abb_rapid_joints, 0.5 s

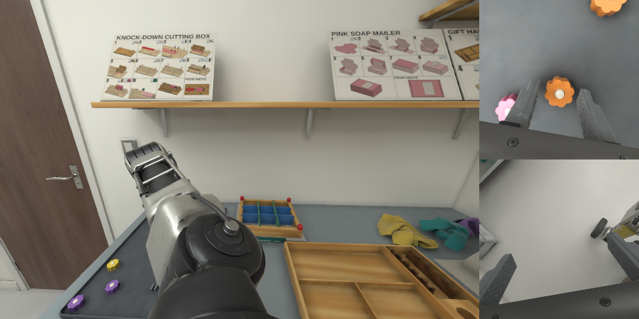R joints 145 53 -123 120 -52 115 -169, 272 -289 341, -32 -34 -88, -73 68 0, 110. L joints 68 122 -144 56 -29 38 27, -158 735 30, -9 15 -98, 84 54 0, 45. Torso joints 482. Base. Head 80 18. Camera 56 92 540, 17 94 -31, 98 -17 0
T_ROB_R: MoveAbsJ [145.1,53.4,-123.0,120.3,-51.6,115.1,-168.9], vmax, fine, tool0;
T_ROB_R: g_MoveTo 110.0;
T_ROB_L: MoveAbsJ [68.0,121.5,-143.7,56.4,-29.1,38.4,26.7], vmax, fine, tool0;
T_ROB_L: g_MoveTo 45.4;
Set_torso [482.1];
Set_base [0.0,0.0,0.0];
Set_head [80.0,17.9];

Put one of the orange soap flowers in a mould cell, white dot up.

T_ROB_L: MoveAbsJ [69.9,120.7,-145.5,54.9,-29.0,38.9,26.6], vmax, fine, tool0;
T_ROB_L: g_MoveTo 41.4;
Set_head [79.9,17.9];
